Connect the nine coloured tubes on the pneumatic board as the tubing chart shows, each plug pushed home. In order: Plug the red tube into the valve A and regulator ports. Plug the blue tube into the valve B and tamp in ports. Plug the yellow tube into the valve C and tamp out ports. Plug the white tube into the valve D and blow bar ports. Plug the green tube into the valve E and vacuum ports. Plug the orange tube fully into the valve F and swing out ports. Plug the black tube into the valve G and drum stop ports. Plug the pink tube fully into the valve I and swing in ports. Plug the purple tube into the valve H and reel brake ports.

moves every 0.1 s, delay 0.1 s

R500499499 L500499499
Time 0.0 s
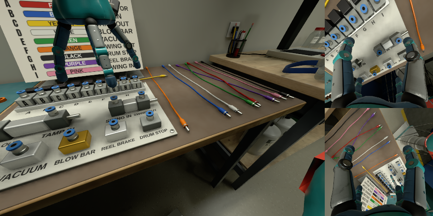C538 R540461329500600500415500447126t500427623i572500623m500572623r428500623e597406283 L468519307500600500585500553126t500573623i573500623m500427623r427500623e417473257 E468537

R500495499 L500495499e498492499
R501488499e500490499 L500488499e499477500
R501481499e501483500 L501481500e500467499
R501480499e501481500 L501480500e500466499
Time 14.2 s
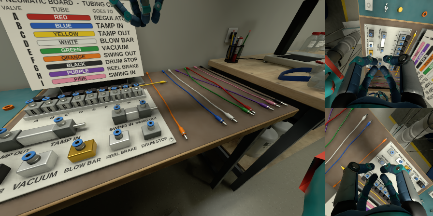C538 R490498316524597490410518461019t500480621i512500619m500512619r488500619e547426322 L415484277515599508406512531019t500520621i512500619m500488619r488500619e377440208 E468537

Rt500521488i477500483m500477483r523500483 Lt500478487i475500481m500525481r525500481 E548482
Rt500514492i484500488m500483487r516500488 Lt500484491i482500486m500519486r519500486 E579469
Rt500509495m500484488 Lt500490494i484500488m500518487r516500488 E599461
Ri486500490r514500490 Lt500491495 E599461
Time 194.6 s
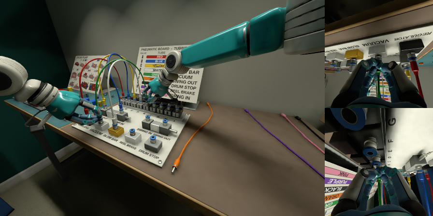C525 R483545368446576536416454472000t500500619i506500622m500514621r488500621e556486295 L440549332544576549411546508000t500499619i507500623m500486622r488500621e366499255 E500525

L500501499
hold
Ri463500461m500464468r535500468 Lt500479480i462500460m500537467r535500467
R499501499t500512489i472500474m500472479r527500479 L501500499t500488488i471500474m500529478r528500478
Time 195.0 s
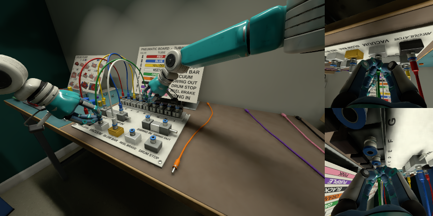C525 R483545368446576536416454472000t500500619i506500622m500514621r488500621e556486295 L440549332543576548411545508000t500499619i507500623m500486622r488500621e366499255 E500525

R499500499t500493500i495500493m500491495r508500495e497496500 L501499499t500507500i494500493m500510494r508500494
R499498499t500479504i514500500m500507501r492500501e499496500 L500497499t500522504i513500500m500494501r492500501
R500497498t500478505i516500501m500510502r489500502e501497501 L500496499i515500501m500491501r489500501
R500497498m500511503r488500503 L500496499t500518505m500490502r488500502
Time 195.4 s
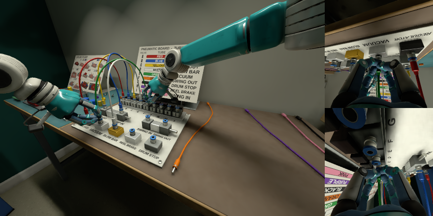C525 R483545368447577536416454472013t500489620i511500621m500515621r485500621e557484295 L440548331543577547411545507013t500510621i511500621m500484622r485500621e366498255 E500525

R500496499i508500502m500509502r490500502 L499496499m500492501
Rm500502501r497500501 L499497498m500497501r497500501
R500497499m500499500r501500500 Lt500501500m500501500r501500500
Li501500500m500501500
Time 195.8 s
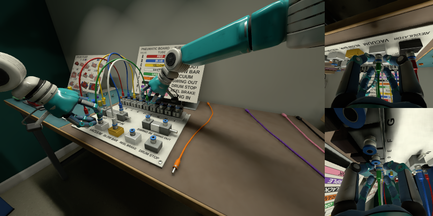C525 R483545368447577536416454472034t500477623i522500623m500524624r475500623e557484295 L440547331543577547411545508033t500522624i522500623m500476623r476500623e365498255 E500525

Lm500501500
R501497499 L500498499
R503494497 L498495497
R506490495 L495490494
